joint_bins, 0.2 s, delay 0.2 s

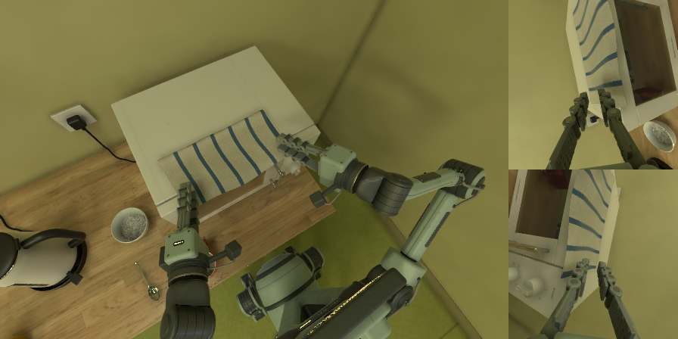R joints 137 49 -80 113 -94 77 -28, 523 -102 319, 86 29 -41, 43 0 90, 18. L joints -3 131 51 113 -73 51 -39, 524 148 319, 86 -30 -41, -43 0 -90, 21. Torso joints 230. Camera 348 107 824, 29 -21 -93, -50 -86 4

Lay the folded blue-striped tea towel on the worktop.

123 149 127 166 104 117 145 84 141 101 117 166 85 124 152 83 129
